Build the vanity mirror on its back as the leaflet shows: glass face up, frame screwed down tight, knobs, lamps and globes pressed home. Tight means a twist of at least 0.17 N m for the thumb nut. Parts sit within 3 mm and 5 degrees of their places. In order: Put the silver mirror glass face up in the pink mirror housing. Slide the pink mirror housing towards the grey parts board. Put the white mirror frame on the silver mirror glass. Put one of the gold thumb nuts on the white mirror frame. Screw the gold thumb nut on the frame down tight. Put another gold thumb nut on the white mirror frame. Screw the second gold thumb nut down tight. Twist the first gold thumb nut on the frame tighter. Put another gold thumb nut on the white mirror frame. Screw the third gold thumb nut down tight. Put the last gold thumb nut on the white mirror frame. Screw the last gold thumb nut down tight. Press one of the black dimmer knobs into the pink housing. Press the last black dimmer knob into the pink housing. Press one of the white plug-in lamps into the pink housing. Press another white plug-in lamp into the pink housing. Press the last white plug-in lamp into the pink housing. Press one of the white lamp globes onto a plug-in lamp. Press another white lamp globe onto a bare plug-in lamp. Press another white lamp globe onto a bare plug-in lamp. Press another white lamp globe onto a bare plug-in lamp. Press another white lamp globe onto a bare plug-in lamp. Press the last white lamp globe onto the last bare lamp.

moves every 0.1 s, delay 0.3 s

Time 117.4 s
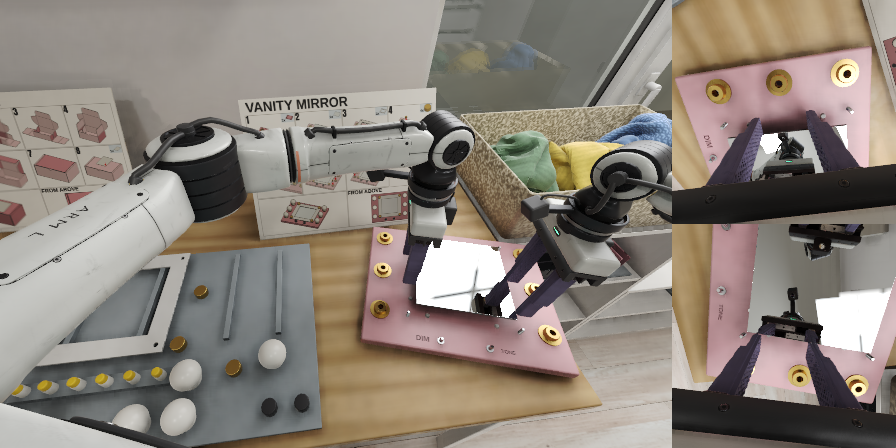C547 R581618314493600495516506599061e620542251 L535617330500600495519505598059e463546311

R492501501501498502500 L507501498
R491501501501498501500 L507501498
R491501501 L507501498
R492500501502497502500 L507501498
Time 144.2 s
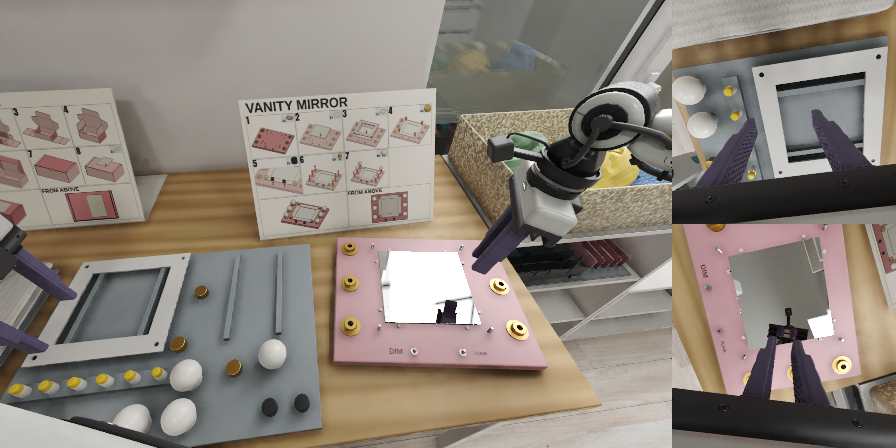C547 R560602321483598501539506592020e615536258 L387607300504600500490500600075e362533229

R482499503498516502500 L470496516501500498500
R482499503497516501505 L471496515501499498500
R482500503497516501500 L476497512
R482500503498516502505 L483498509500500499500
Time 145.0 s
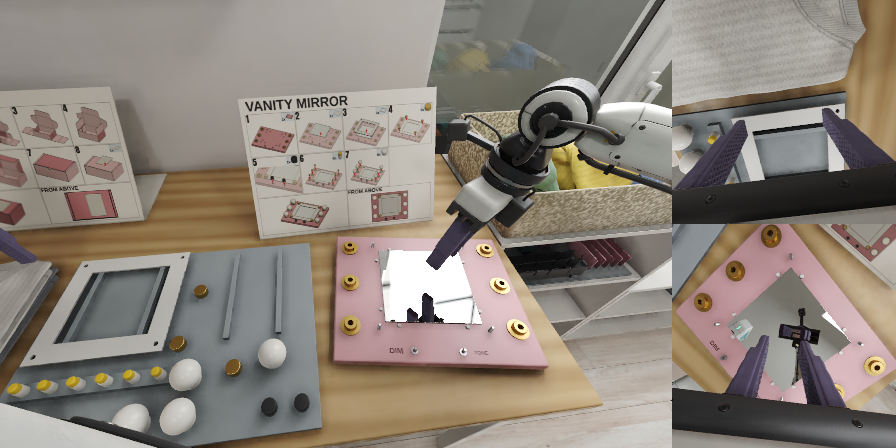C547 R543601324479598504580515559040e607536266 L364603313511599500490501600100e361534237

R482499503498516502500
R482500503498516502500
R482500503498516501500e490496507
R482500502498516501500e490495507
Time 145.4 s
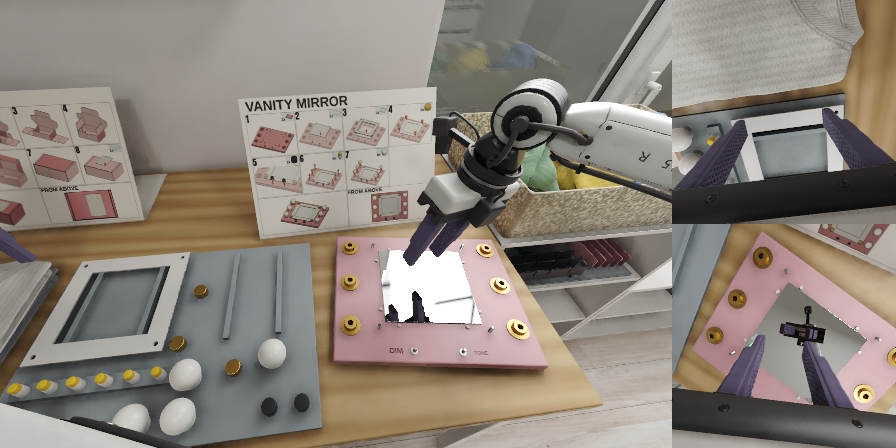C547 R536602325479598505590517540050e604536269 L364604313511599501490500600100e361534237

R483500503498516502500
R483500504498516502500
R483500503498516501500
R482500503498516501500
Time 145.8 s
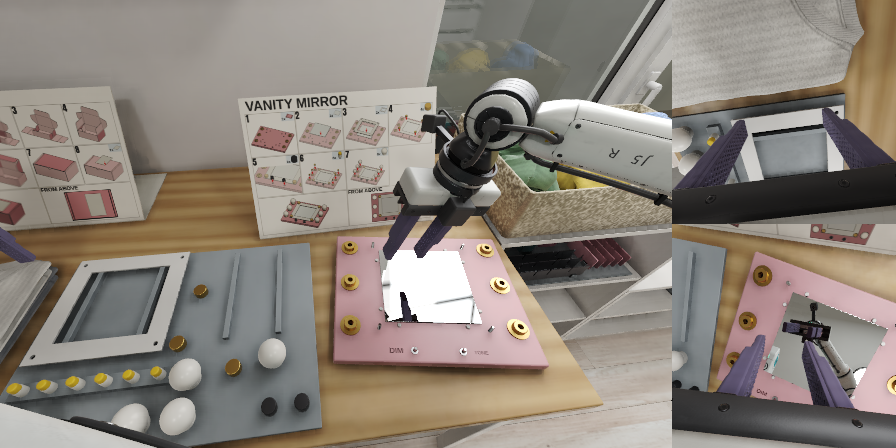C547 R527601327478597508597521512050e599535273 L364603313510599501490500599100e361534237

R482500503498516502500
R483501503498515502500
R483501503498515501500
R482500502498516501500
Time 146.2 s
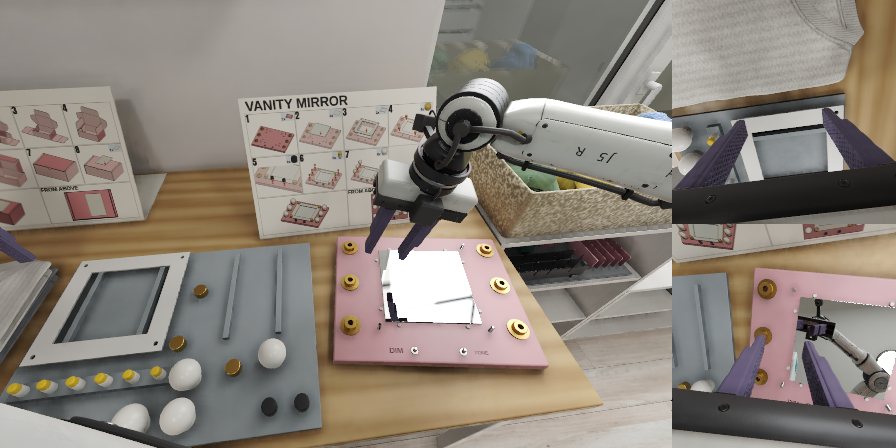C547 R519601328478597510596523487050e594534276 L364603313510599501490500599100e361534237

R482500502498516501500
R483500503498516501500
R487500503498513501500
R491500501499509501500
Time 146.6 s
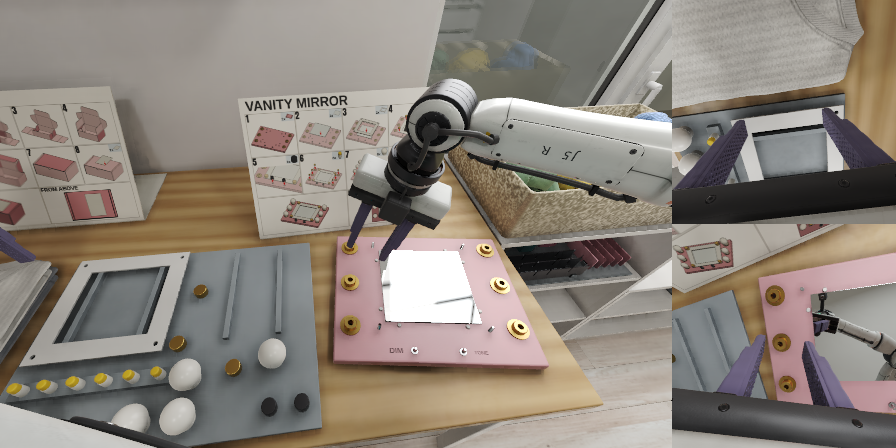C547 R511602330479597512590524464050e588534279 L364603313510599501490500599100e361534237

R495500500
R498500500500501501500
hold
hold
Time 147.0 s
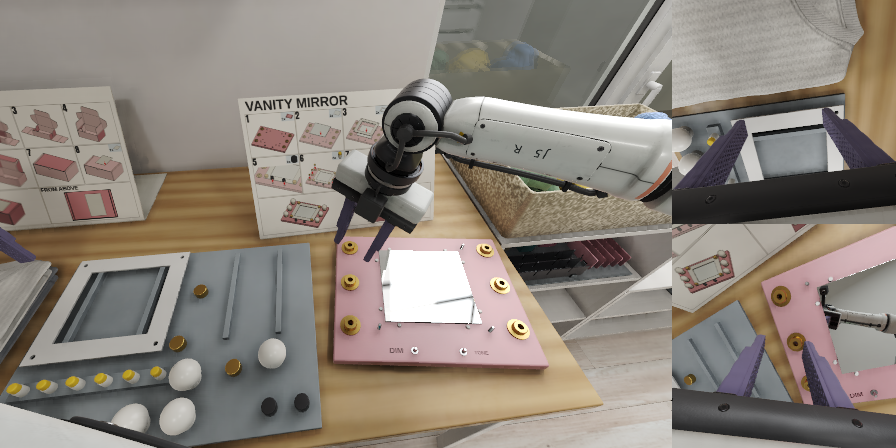C547 R507602330480597513584524451050e584533281 L364603313510599501490500599100e361534237

hold
hold
R501500499
hold
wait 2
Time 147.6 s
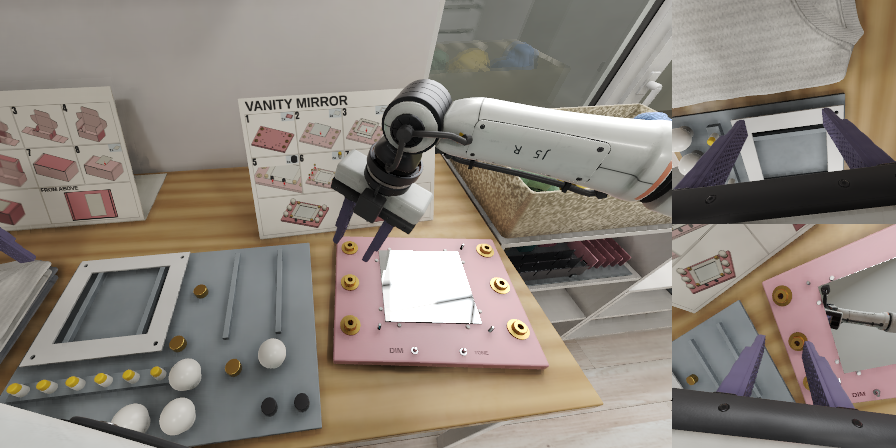C547 R507602330479597513583525450050e584534281 L364603313510599501490500599100e361534237

hold
L501500501 B500500501
R499500500 B500500503
R498500500500499500500 L501500502500501500500 B500500505
R497500500 L502500503 B500500506
R497500500 L503500504500501500500 B500500507
R498500500 L504500505 B500500508
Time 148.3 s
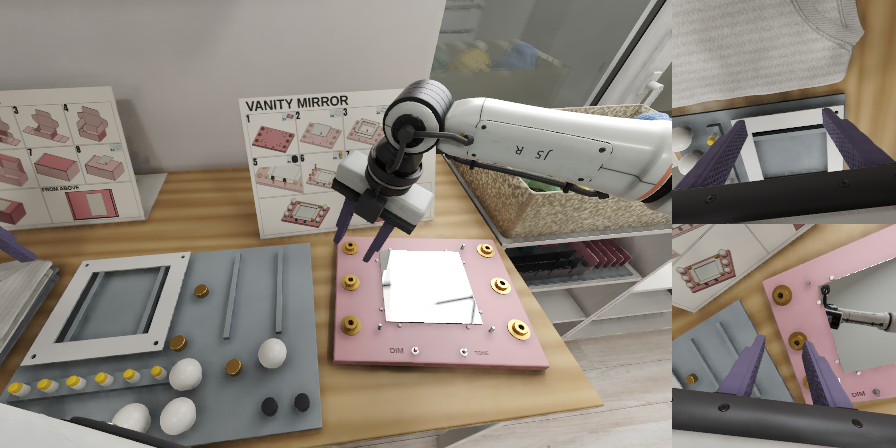C547 R507602330479597513583525451050e584534281 L364603313510599501490500600100e361534237

R498500500 L505500507500501500500 B500500509
R497500500500499500500 L506500508500502500500 B500500511
R497500501 L507500508500502500500 B500500512
R497500501 L507500509500502500500 B500500513
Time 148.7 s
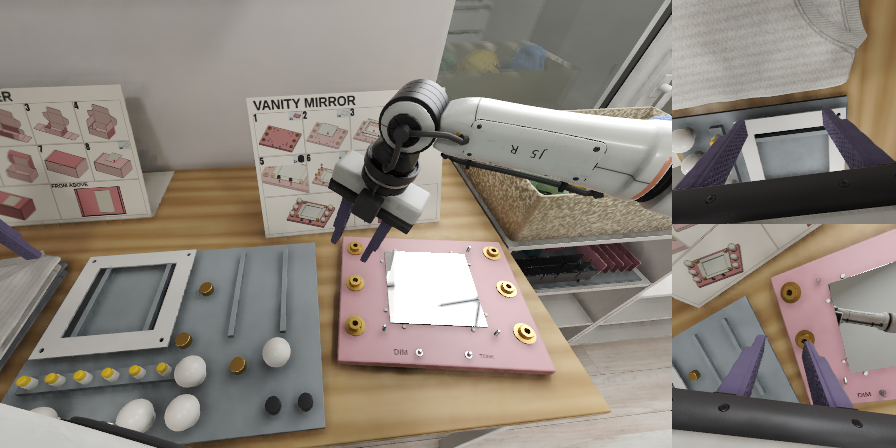C547 R506602330479597513584525451050e583534281 L366603315510599500492500600100e361534239

R498500500500499500500 L508500510500503500500 B500500515
R498500500 L510500511500503500500 B500500516
R498500500 L511500512500503500500 B500500517
R498500500 L512500514500503500500 B500500518
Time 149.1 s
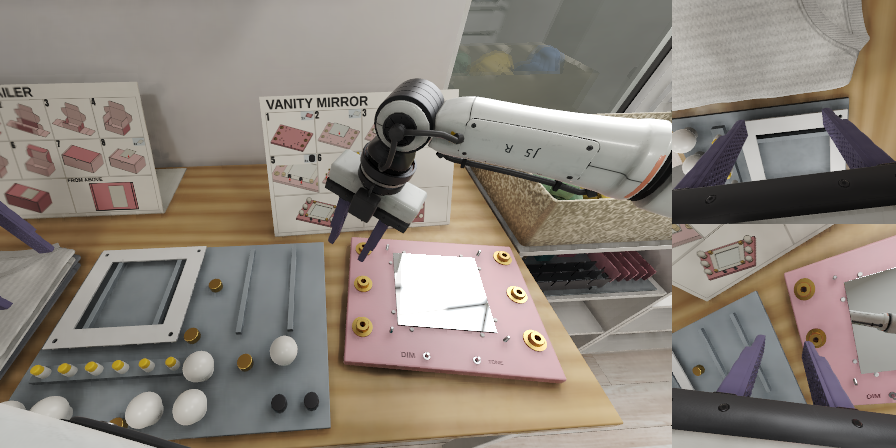C547 R504602330479597512584524452050e582534282 L369603319510599500495501600100e361534243

R498500500 L513500515500503500500 B500500519
R498500500 L514500515501503500500 B500500519
R498500500500499500500 L515500515501504500500 B500500520
L516500516500504500500 B500500521
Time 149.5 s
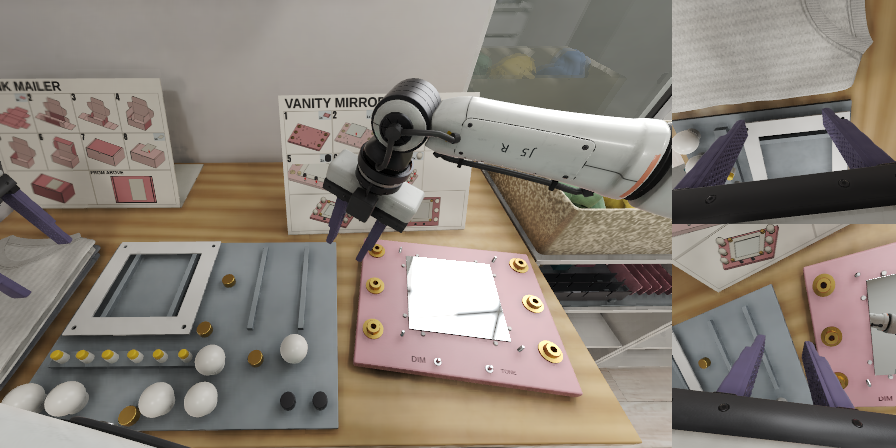C547 R504602330479597512585524453050e581534283 L374603325510599499500501600100e362535250

R499500500 L517500517500504500500 B500500522
R499500501 L518500517500504500500 B500500522
R498500500 L518500516500504500500 B500500523
L519500517500505500500 B500500523
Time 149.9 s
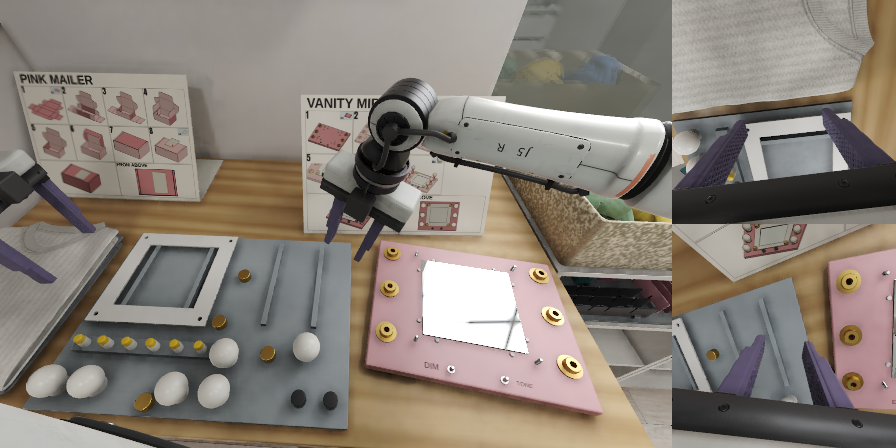C547 R503602330479597512585524453050e580534283 L381603332510599499506500600100e363536257

R499500500 L520500517500505500500e507499520 B500500524
L521500517500504500500e508498520 B500500524
R499501500500499500500 L521500517501504500500e508500519 B500500524
R500501500 L522500517501505500500e509502519 B500500524
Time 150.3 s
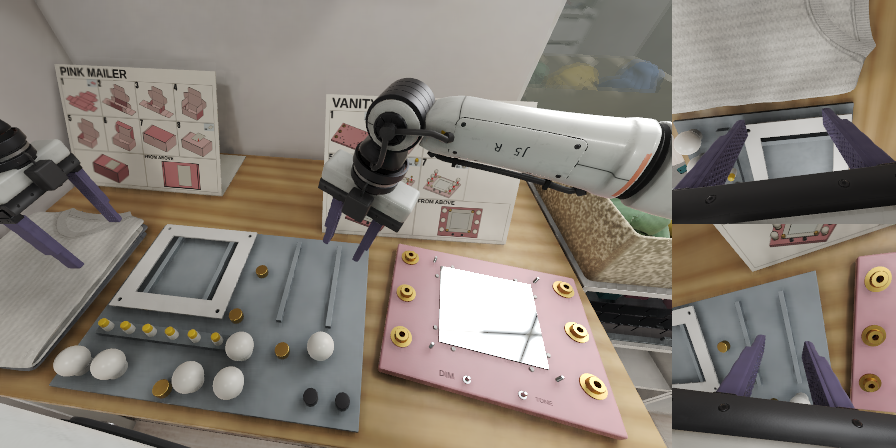C547 R502602330479597512585524453050e580534282 L388603338510599498512501599100e366537265

L522500516500505500500e510501520 B500500524
L523500515500505500500e511501521 B500500524
L523500515500505500500e512500520 B500500524
L523500515500505500500 B500500524
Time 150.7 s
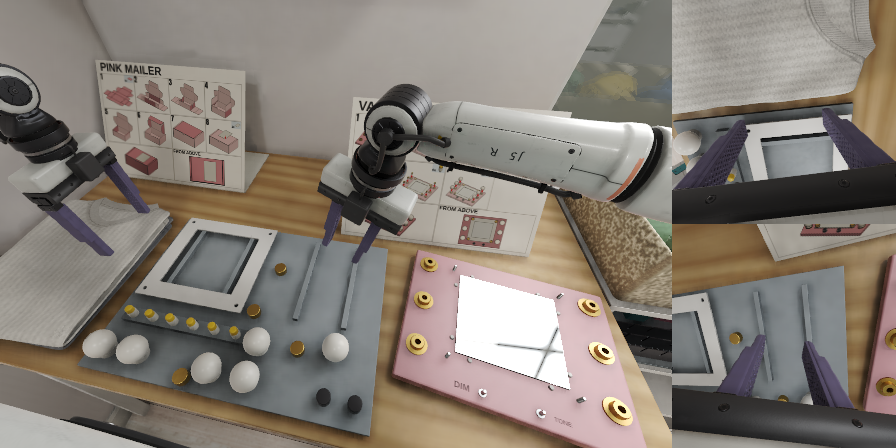C547 R502603330479597512586524454050e580535282 L398605346510599498519500598100e370538274

L523500515500505500500 B500500523
L523500514501505500500 B500500523
L523500514501504500500 B500500523
R501500500 L523500513500504499500 B500500522
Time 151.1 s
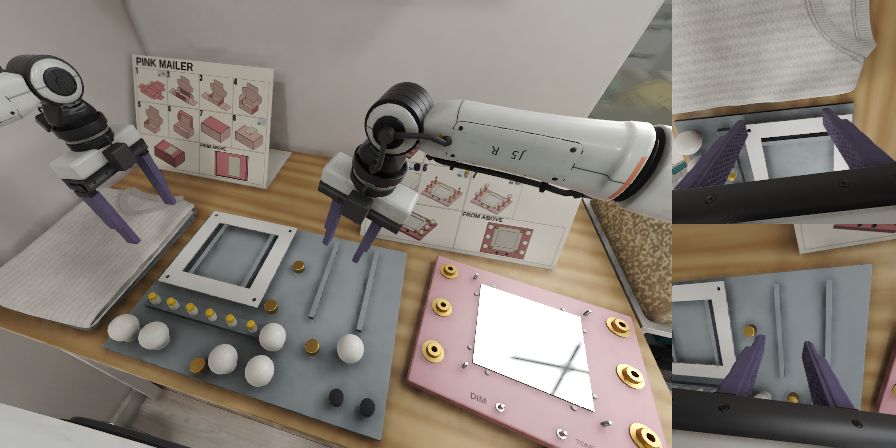C547 R502603330479597512586524454050e579534283 L410605353510599496527501596100e377538285

R501500500500501500500 L523500512500505499500 B500500521
R502500500 L523500511500505500500 B500500520
L522500510500504500500 B500500520
L522500510501504500500 B500500519
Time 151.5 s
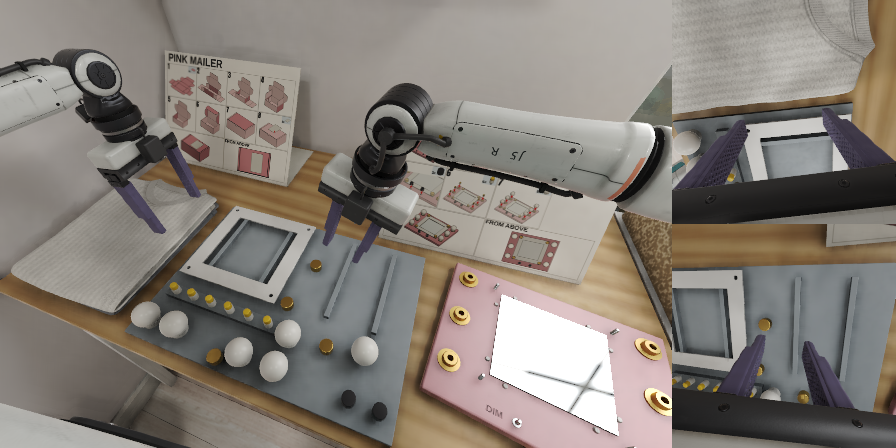C547 R502603330479597512585524454050e580534283 L420605359510599496534500594100e383539292

R501500500 L521500509501504500500 B500500518
R502500500 L520500509500504500500 B500500517
R502500500500501500500 L519500508500503500500e515498512 B500500516
R502500500 L518499507500503500500e514496511 B500500515
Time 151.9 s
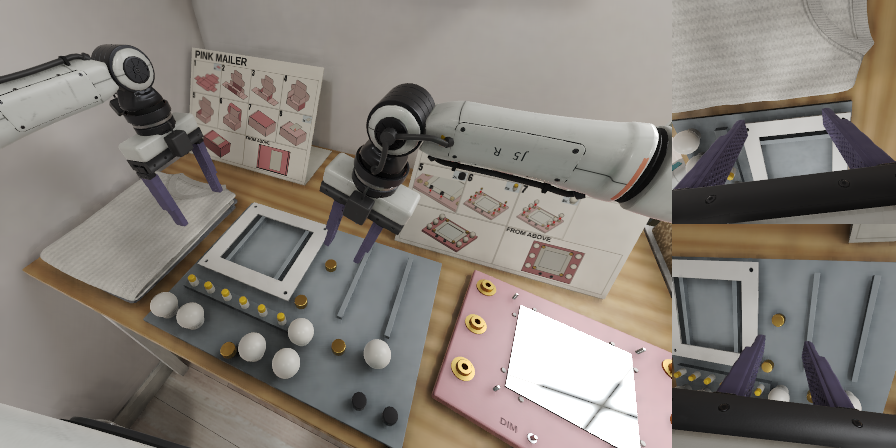C547 R503603330479597512585524453050e581534282 L429605363510599496539500592100e389539298

R502500500 L517499506500503500500 B500500514
R502499500 L516500506500503500500 B500500512
R502499500 L516500506501503500500 B500500511
R502501499500501500500 L514500505501503500500 B500500510
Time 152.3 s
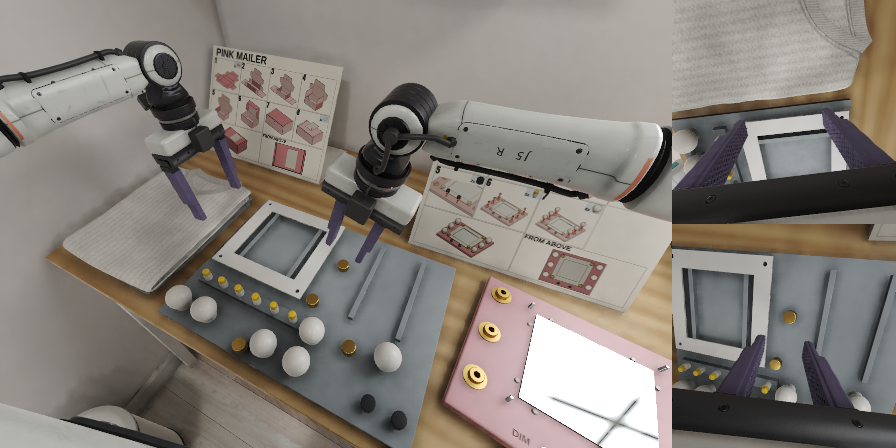C547 R504602331479597512585524453050e581534282 L438604367509599495545501589100e397538304

R502501499 L512500504500502500500 B500500509
R502500500 L511500503500502500500 B500500507
R503500500 L510500503 B500500506
R503500500500501500500 L508500503500501500500 B500500505
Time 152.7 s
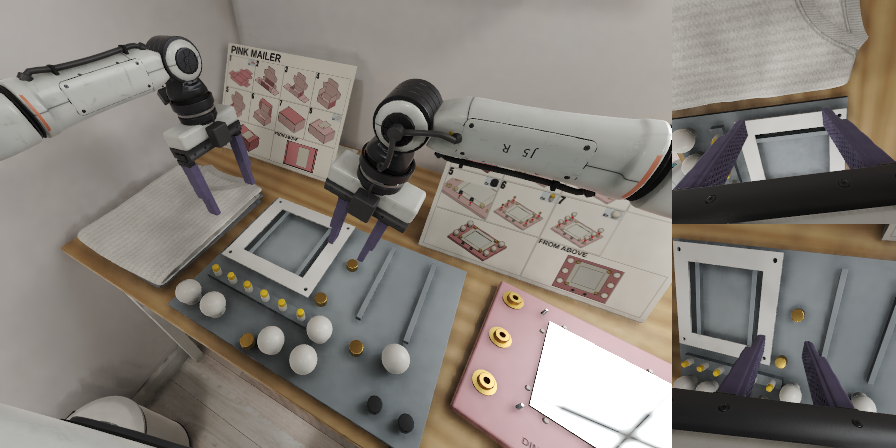C547 R505602330479597512584524452050e582534282 L444604369509599495549500587100e401538306

R503500500 L506500502500501500500
R503500500 L505501501500501500500 B500500501
R503500500500501500500 L505500501500501500500
L503500501500501500500
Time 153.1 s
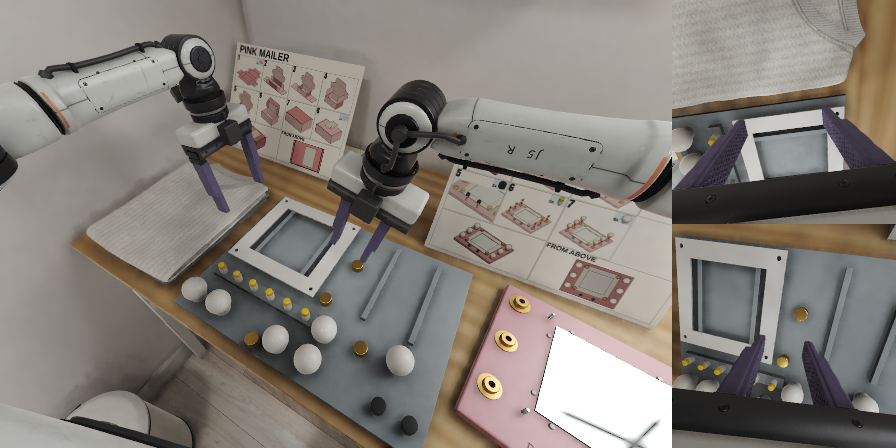C547 R506602330479597512584524452050e583534281 L449603370509599495550500586100e405538308

hold
R501500499 L501500500
hold
hold
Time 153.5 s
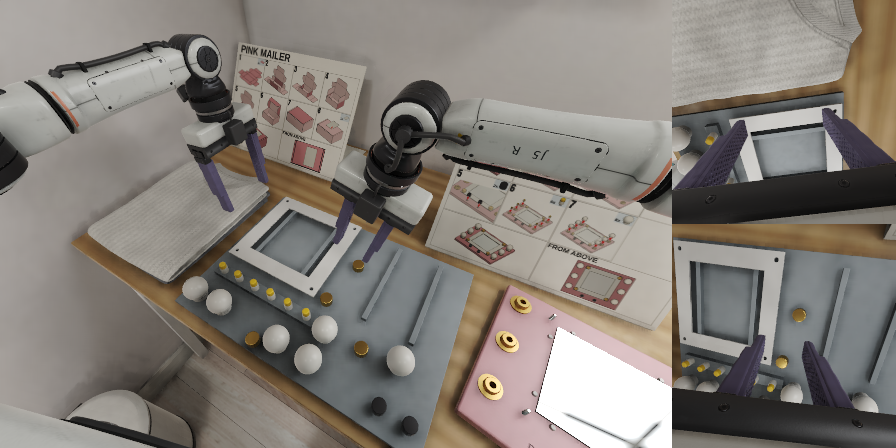C547 R507602330480597513583524450050e584534281 L451604371509599494552500585100e407538309

hold
R497503504 L500502500
R493506508 L500505500
R489509512 L499509500
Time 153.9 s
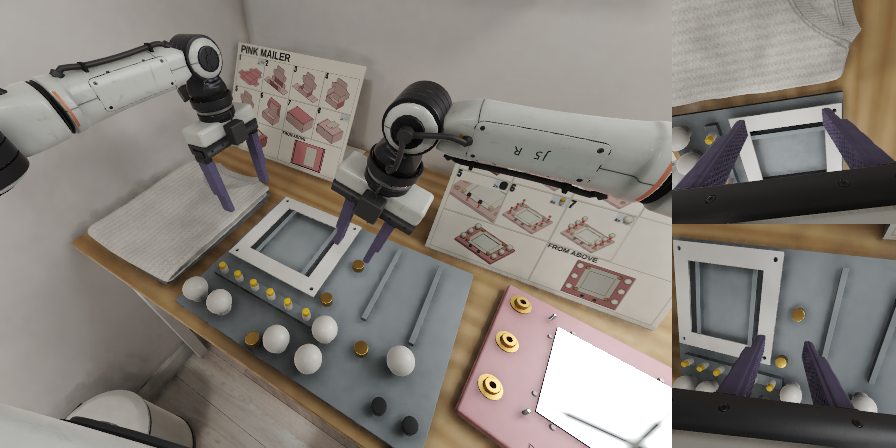C547 R507602330480597513583524450050e584534281 L451604371509599494552500586100e407538309

R487510515 L499511499
R487511516 L499511499
R487512516 L499512500
R489513515 L500512500
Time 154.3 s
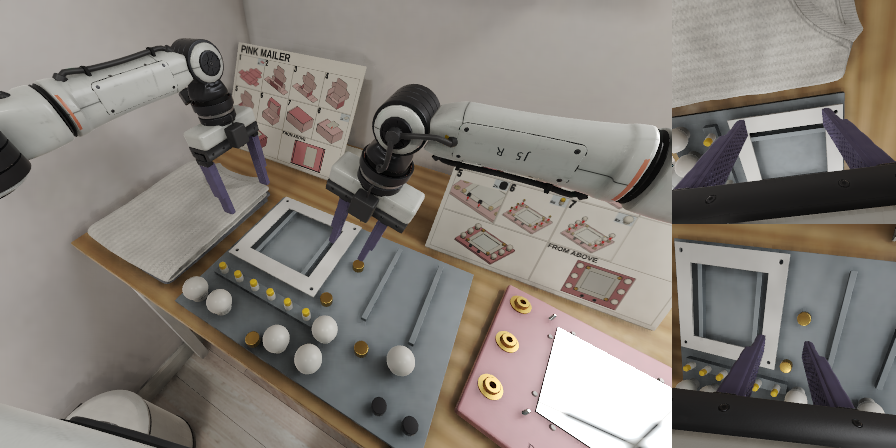C547 R504604333480597512583524450050e580535282 L451606370509599494552500585100e407539309

R492513512 L500512500
R495512507 L500512500
R497511504 L500512500
R499511502501500500500 L500512500
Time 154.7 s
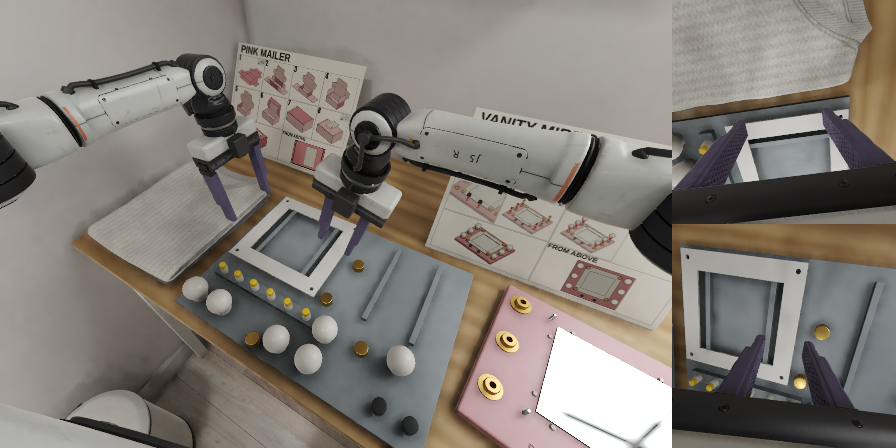C547 R499610340480597512584524450050e571539285 L451611370509599494552500585100e407541309

R500511500 L500511500
R500509500 L500509500
R500506500 L500506500
R500503500 L500503500
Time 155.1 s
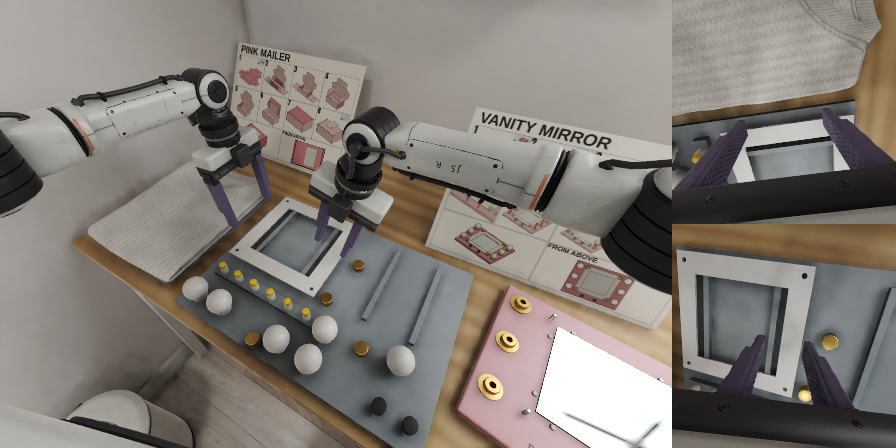C547 R497616342480597513584524451050e568542285 L450617370509599494552500586100e407544309

hold
hold
R501502500 L501502500
R501503500 L501504499
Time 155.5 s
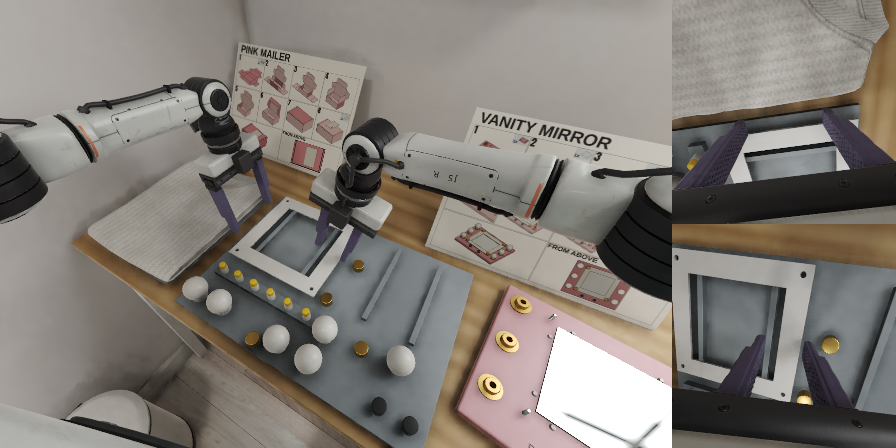C547 R497618342480597513584524451050e568543285 L450619370509599494552500586100e407545309

R500505501 L500506499500499501500
R500507501 L500507500
R500508500 L501507500
R500507500500499501500 L501507499
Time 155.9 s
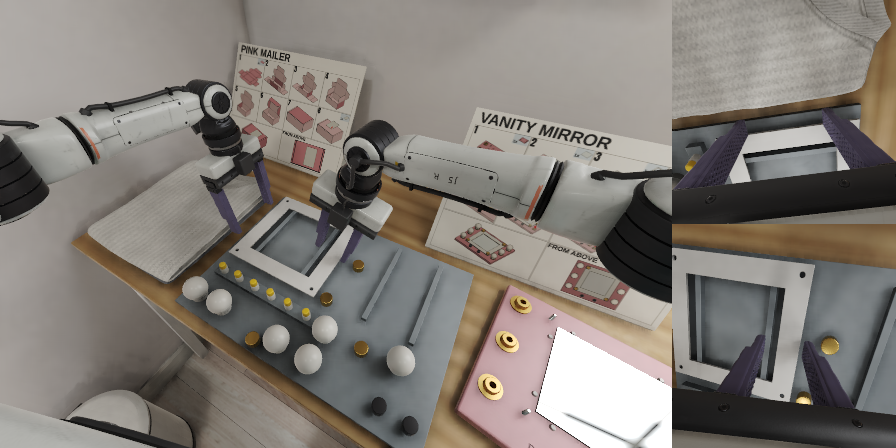C547 R498619342480597513584524451050e568543285 L451620370509599494552500586100e407545309

R499506501 L501506499
R498505501500500500500 L501505500
R498503501 L502503500
R498500501 L502501499
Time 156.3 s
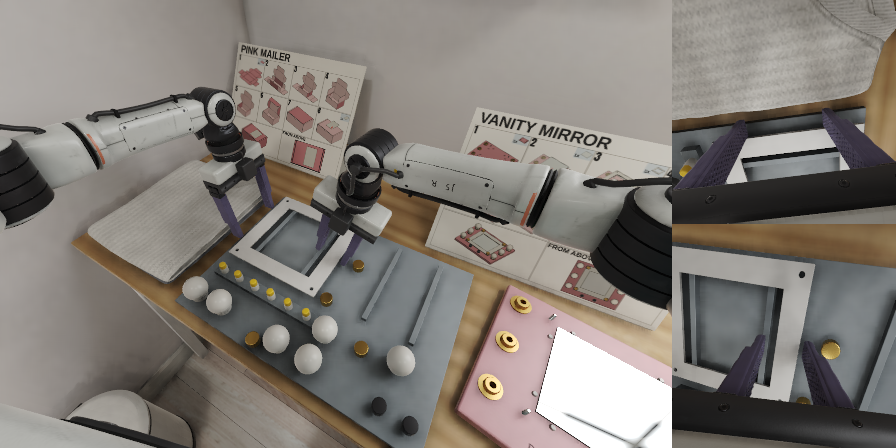C547 R498622343479597513584525451050e568545285 L451624370508600494551501586100e408547309

R497500501 L502500498
R497500502 L502500498
R498500502 L503500499
R497499502 L504500498
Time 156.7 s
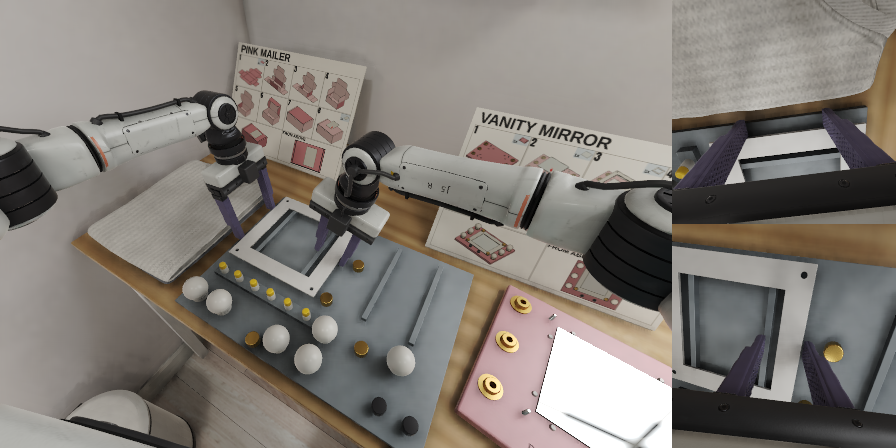C547 R497623343479597513584525451050e567546285 L452625369508600494551501586100e408547309

R496499502 L505500498
R494499502 L506500497
R494499502
R494499503 L507500497
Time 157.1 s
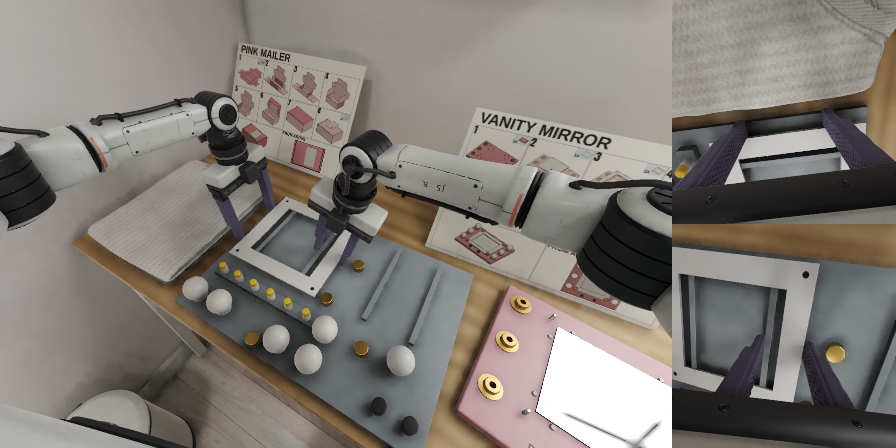C547 R497623344480597512584523451051e565546285 L452625369507600495551501586100e408547309

hold
hold
hold
R493499503 L508500496
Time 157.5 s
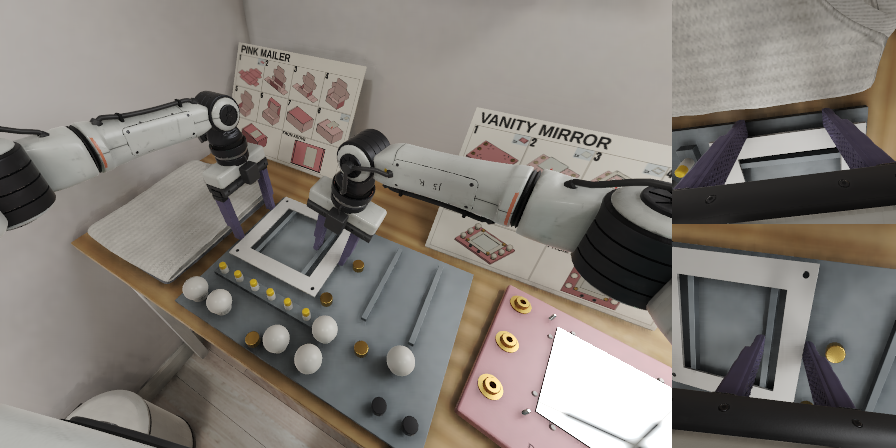C547 R496623344481597512584522451051e564546285 L452625369506600495550501586100e408547309

R492498503
L509499496
R492495503 L510496496
R492493503 L510494496
R492491503 L510493496
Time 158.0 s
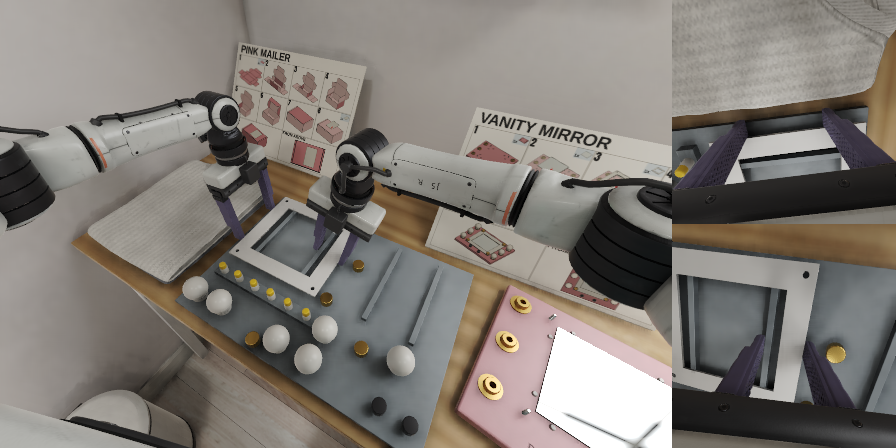C547 R496623344481598511584522451052e563546285 L452625369506600496550501586100e408547309

R492491503 L510494495e500495500
R492490503 L510494495
R492490504 L510493496
R491492504 L510494496
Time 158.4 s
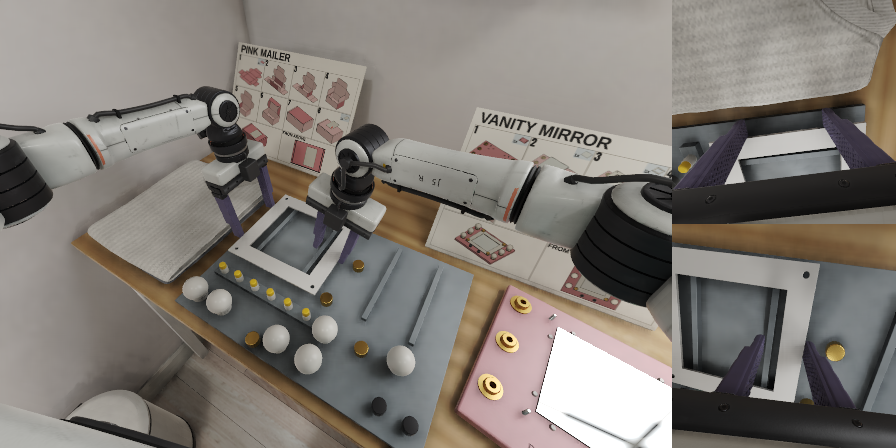C547 R496621344482598511584522451052e563545285 L452622369506600496550501586100e407546309

R491494503 L510496496
hold
hold
L510499495
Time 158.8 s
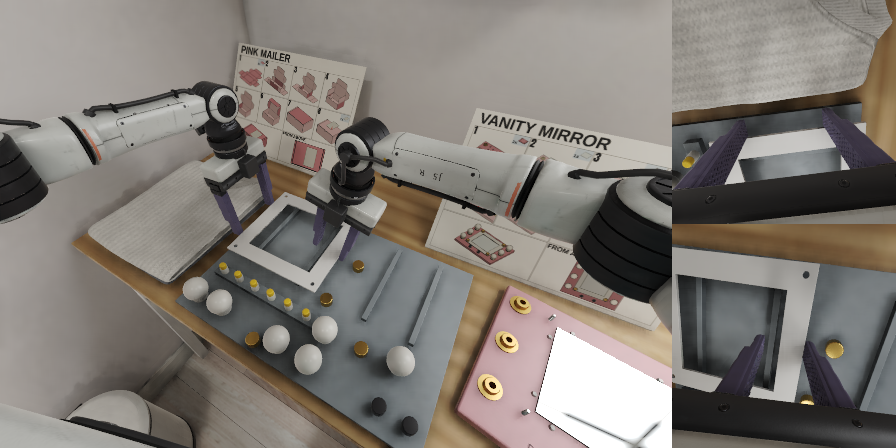C547 R496619344482598511584521451052e563544286 L452620369506600496550501586100e407545309

hold
R492496503
R492494503 L510497496
R492492503 L510494496
R492489503 L510490496
R492486503 L510488495
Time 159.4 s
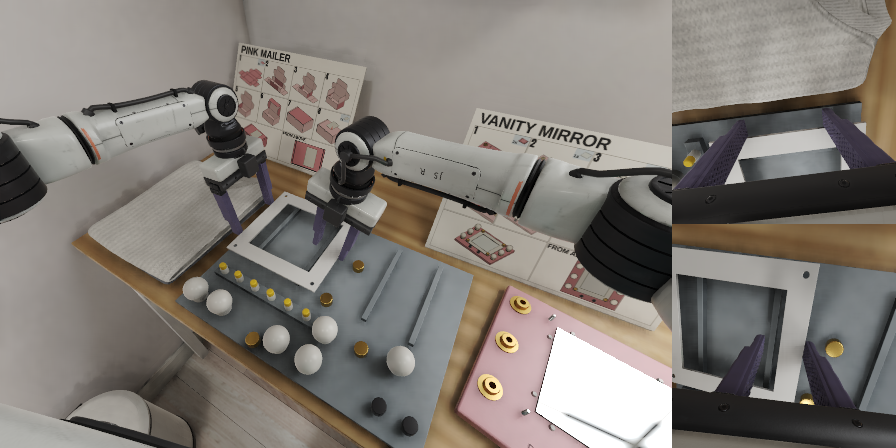C547 R496619344482598511584521451052e564544286 L452620369506600496550501586100e407545309

R492485503 L510487495
R492485503 L510487496
R492486503 L510488496
R493486502 L511488495
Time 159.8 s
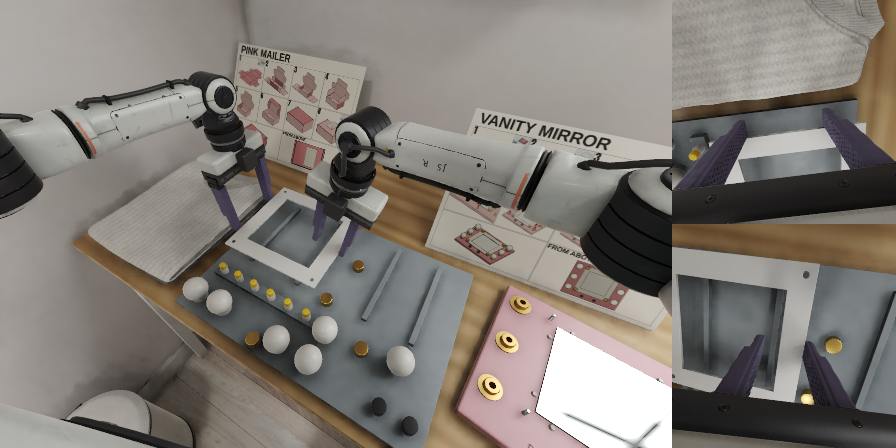C547 R496614344482598511584521451052e564541286 L452615369506600496550501587100e407543309

R496487501 L513489493499501497500
R498489499502499503500 L515491490499500497500
R500492498502498503500 L516494488
R501495497502498504500 L517497488498499497500
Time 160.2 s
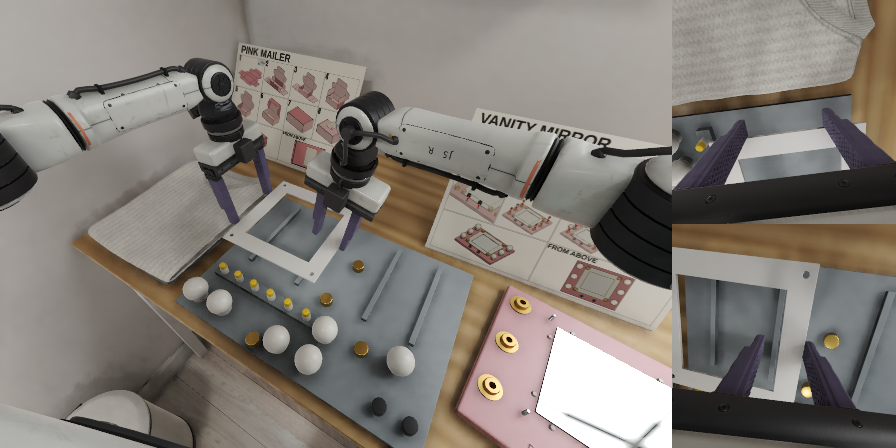C547 R497610344482598511584521451052e565539286 L452611369506600496550501587100e407542309

R501496497 L518499488
R501497497501498503500 L518499488499500497500
R501497497 L518499487499499497500
R501497497502498503500 L518499487498499497500
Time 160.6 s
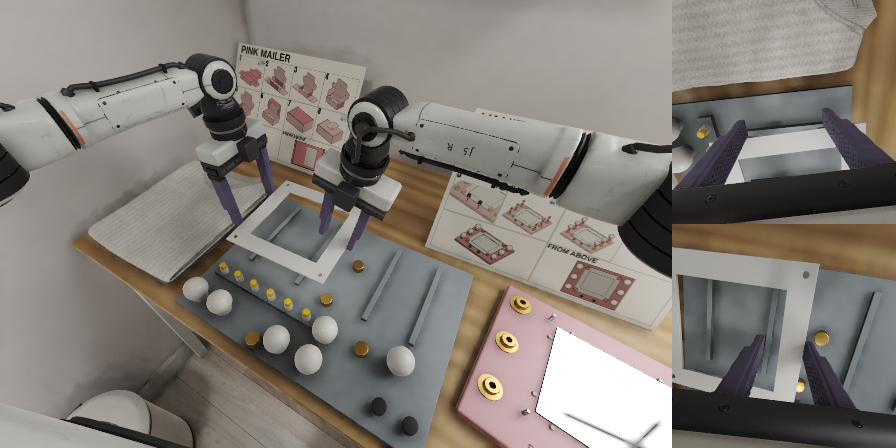C547 R501608341481598511585522453052e571538285 L456609365506600496548500588100e405541308

R502497497502498503500 L519499488498499497500
R502497497502498503500 L519499488e502499501
R501497497502498504500 L518500488499499497500e501497501
R501497497501498504500 L518499487
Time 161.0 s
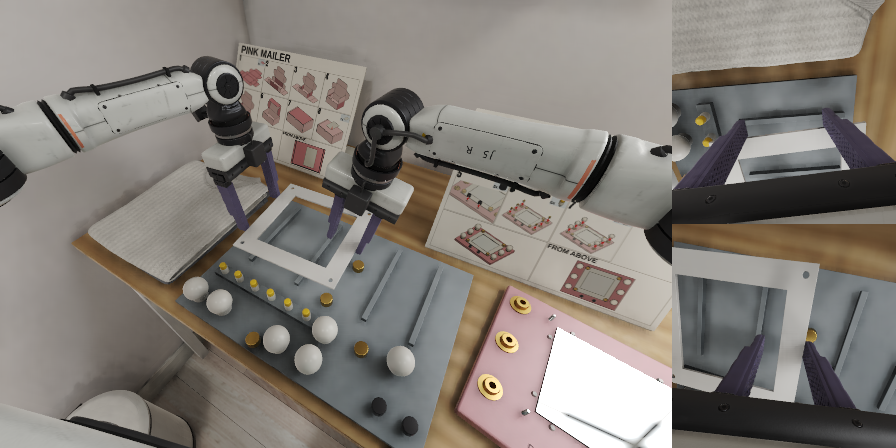C547 R505608339481598511587522455052e575538284 L459609362506600497546500589100e404541308

R501497497501498503500 L518499488498499497500
R501497497 L518498488
R501497496502498503500 L518498488499499497500
R501497497 L518499488
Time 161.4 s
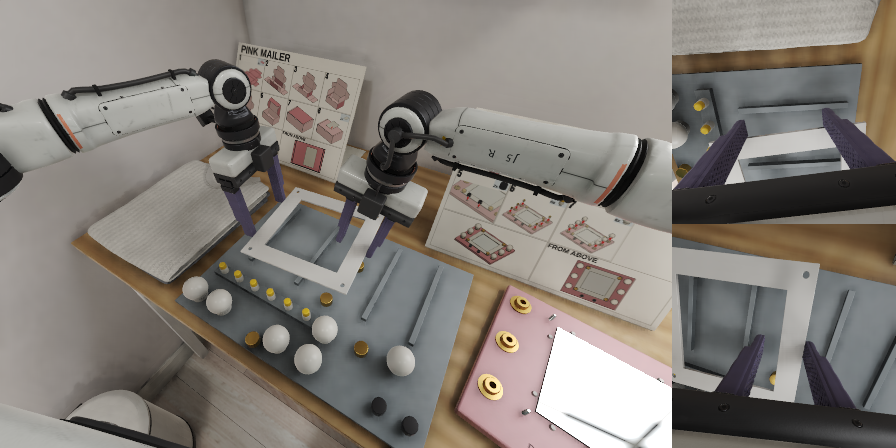C547 R510608336481598510588522458052e581538282 L463609358506600497543500590100e404540308

R501497497501498504500 L518499488499499497500
R501497497501498504500 L518499488498499497500
R501497496502498503500 L518499488498499497500
R501497496502498503500 L518499488499499497500
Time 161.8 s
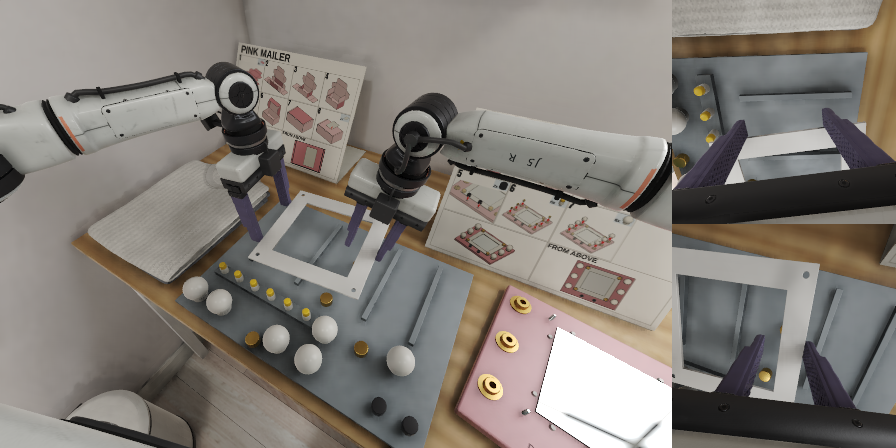C547 R514608334480598509589522460052e586538280 L467609354506600497541500591100e405540308

R501497496501498503500 L518499488499499497500
R501497496501498503500 L518499489499499497500
R501498497 L518498489499499497500
R501498497501498504500 L518498489499499497500
